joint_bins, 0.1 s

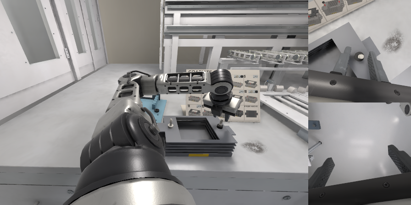R joints 95 19 68 110 79 107 49, 160 -554 1023, 0 0 -100, 0 100 0, 110. L joints 38 87 -32 117 63 -80 -118, 437 451 962, 47 26 -84, 53 -85 3, 35. Torso joints 358. Base. Head 77 28. Camera 61 89 1260, 20 86 -47, 97 -23 0

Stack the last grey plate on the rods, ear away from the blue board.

128 128 128 128 128 128 128 255 123 150 120 131 132 151 161 161 128 128 128 128 128 128
